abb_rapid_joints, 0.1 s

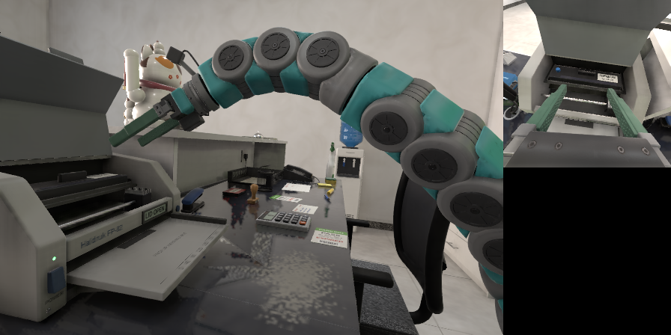R joints 41 7 -16 7 53 23 162, 762 15 985, 81 16 -56, 19 -98 0, 80. Torso joints 210. Camera 398 426 997, 30 -95 -10, -95 -30 6
MoveAbsJ [40.6,6.7,-15.8,7.4,52.5,22.7,162.5], vmax, fine, tool0;
g_MoveTo 80.0;
Set_torso [209.9];

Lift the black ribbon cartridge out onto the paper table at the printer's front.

MoveAbsJ [38.9,7.6,-17.1,8.0,53.1,19.8,161.3], vmax, fine, tool0;
